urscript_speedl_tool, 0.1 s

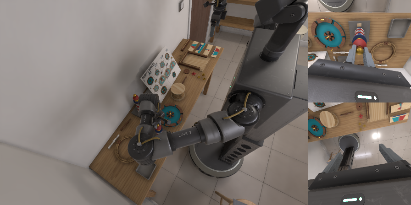R 307 615 910, 0 100 0, 49 0 87, 110. L -100 878 383, -1 100 1, -70 0 -72, 22. Base. Camera 1118, -12 84 53, 99 14 0

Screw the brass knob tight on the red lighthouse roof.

speedl(in_tool([0.000, 0.000, 0.000, 0.00, 0.00, 0.00]), a=5) # right
rq_move(0) # right
speedl(in_tool([0.000, -0.004, 0.000, 0.00, 0.01, -0.03]), a=5) # left
rq_move(233) # left
set_base([0.000, 0.000, 0.00])
